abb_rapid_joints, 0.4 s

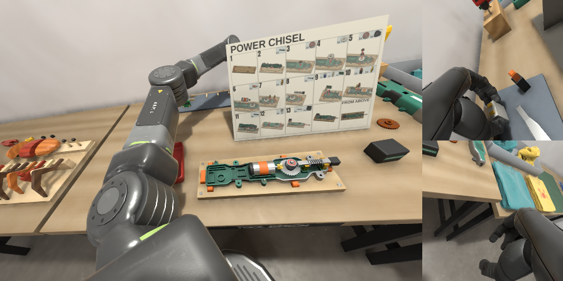R joints 110 68 -58 125 -94 97 -139, 432 -273 154, 2 -9 -100, 98 20 0, 18, tips 15 24 124, 15 70 125, 6 43 74, -10 41 66, -22 39 59. L joints 115 57 -106 48 128 -54 -43, 674 492 44, 16 -7 -99, -91 39 -17, 24, tips 15 -25 124, 23 -64 125, 7 -64 125, -9 -40 60, -21 -39 54. Torso joints 159. Base. Head 54 39. Camera 143 70 378, 32 63 -71, 80 -58 -16
T_ROB_R: MoveAbsJ [109.6,68.3,-58.5,125.2,-94.5,96.9,-138.7], vmax, fine, tool0;
T_ROB_R: g_MoveTo 17.7;
T_ROB_R: Set_thumb [15.1,24.1,124.2];
T_ROB_R: Set_index [15.4,70.3,124.9];
T_ROB_R: Set_middle [6.2,43.3,74.0];
T_ROB_R: Set_ring [-10.1,40.5,65.8];
T_ROB_R: Set_little [-21.6,39.0,59.2];
T_ROB_L: MoveAbsJ [115.3,56.8,-105.8,47.7,127.8,-53.9,-42.5], vmax, fine, tool0;
T_ROB_L: g_MoveTo 23.5;
T_ROB_L: Set_thumb [15.5,-25.4,124.4];
T_ROB_L: Set_index [23.2,-63.8,124.9];
T_ROB_L: Set_middle [6.7,-64.0,124.8];
T_ROB_L: Set_ring [-9.5,-40.2,60.4];
T_ROB_L: Set_little [-20.9,-38.9,54.3];
Set_torso [158.7];
Set_base [0.0,0.0,0.0];
Set_head [54.4,39.0];

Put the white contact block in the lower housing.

T_ROB_R: g_MoveTo 17.3;
T_ROB_R: Set_thumb [14.5,23.9,124.2];
T_ROB_R: Set_index [15.3,70.0,124.9];
T_ROB_R: Set_middle [6.1,43.8,73.8];
T_ROB_R: Set_ring [-10.1,40.7,65.0];
T_ROB_R: Set_little [-21.6,39.2,58.5];
T_ROB_L: MoveAbsJ [118.2,56.2,-105.0,46.5,126.0,-57.4,-41.0], vmax, fine, tool0;
T_ROB_L: g_MoveTo 8.5;
T_ROB_L: Set_thumb [16.4,-37.5,121.3];
T_ROB_L: Set_index [22.7,-59.1,123.9];
T_ROB_L: Set_middle [6.3,-59.4,122.9];
T_ROB_L: Set_ring [-9.5,-41.1,57.0];
T_ROB_L: Set_little [-20.8,-39.5,52.6];
Set_base [0.0,-0.1,0.0];
